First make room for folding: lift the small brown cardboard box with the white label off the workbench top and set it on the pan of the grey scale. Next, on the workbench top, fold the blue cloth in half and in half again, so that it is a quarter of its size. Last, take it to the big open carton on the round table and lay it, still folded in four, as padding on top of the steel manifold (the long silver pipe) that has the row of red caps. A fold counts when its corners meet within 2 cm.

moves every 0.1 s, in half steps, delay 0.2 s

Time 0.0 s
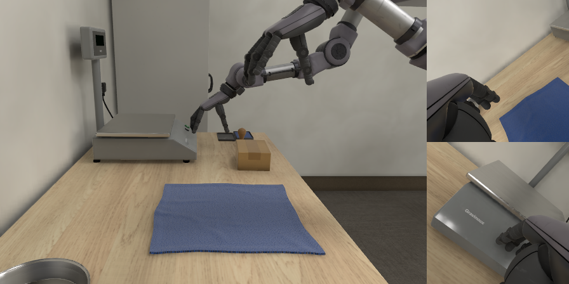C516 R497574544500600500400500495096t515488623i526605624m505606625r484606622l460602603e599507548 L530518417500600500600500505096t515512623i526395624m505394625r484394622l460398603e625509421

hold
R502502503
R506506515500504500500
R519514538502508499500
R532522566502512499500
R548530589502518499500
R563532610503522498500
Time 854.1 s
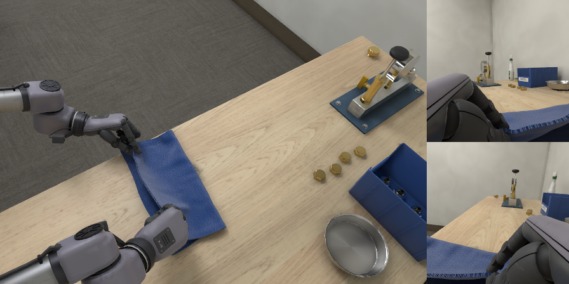C555 R490671318492579560587475544000t515539625i521552626m505544567r488542559l473539554e403618244 L466681364565565461425549455000t515461626i521446627m505456574r489460566l473462559e359617340

Lt502482494m500500497r500500497
Lm500500497r500500497l500500498
Lm500500497l500500498
R496510496505498492500 Lm500500497r500500497l500500498
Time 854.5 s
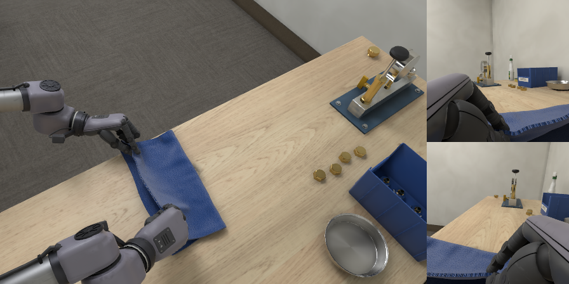C555 R490671318492579560587475544000t515539625i521552626m505544567r488542559l473539554e403618244 L466681364565565461425549455000t514461626i521449626m505456571r489460562l473462556e359617340

R489524493513498483500 Lm500500497r500499497l500499498
R485536489516498479500t501508497 Lm500500497l500499498
R487538489516500477500 L500500500m500500497r500499498l500499498
R489534491514500479500 Lm500500497r500499498l500499498
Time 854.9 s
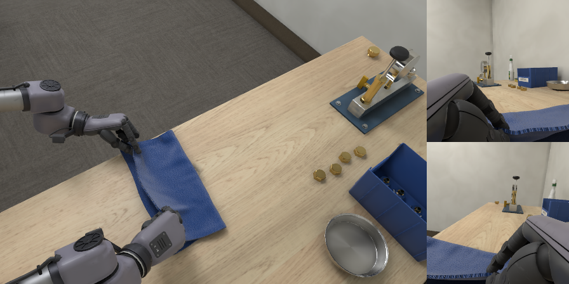C555 R489674317497576564584467543000t515539625i521552626m505544567r488542559l473539554e402619242 L466681364565565461425549455000t514460626i521448626m505456567r488459559l473462554e359617340

R491528491513500483500t501510497i499490496m500500499l500500499 Lm500499498
R496514494509500489500t501511497i499489496r500500499 Lm500499498r500499499l500499499
Rt501512496i499488495m500501498r500501498l500501498 Lr500499499l500499499
Rt501511497i499489496m500501498l500501498
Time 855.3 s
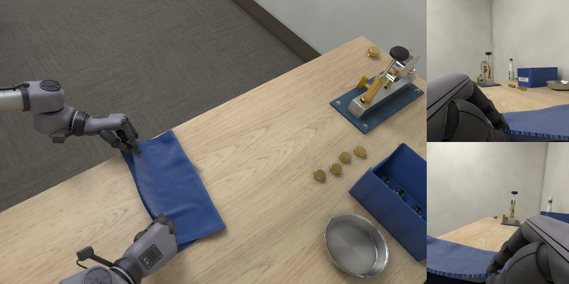C555 R487680316508570571578452539000t515539625i521552626m505544566r488542559l472539554e405619235 L466681364565565461425549455000t514460626i521448626m505456563r488458556l472461552e359617340

R500500500500500500500t501508498i500492497m500500499l500500499
Rm500499501r500499501l500499500
Rl500499501
Rr500499502
R502500502t501505498i500494498m500500502r500500502l500500502
R502500504t500499499i500501499m500500505r500499504l500499504
R506498506t500493499i501507499m500500506r500499506l500499505
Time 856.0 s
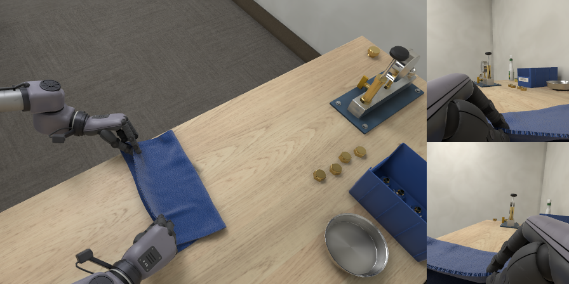C555 R487680316509569572578450538000t515540625i521553626m505544566r488542558l473539553e406619233 L466681364565565461425549455000t514460626i521448626m505455562r488457556l472460551e359617340

R508498503t501492499i501509499m500500506l500499505
R512498503t501492500i501509500m500500504r500499504
R512500505t500496500i500504500
R512500505r500500501
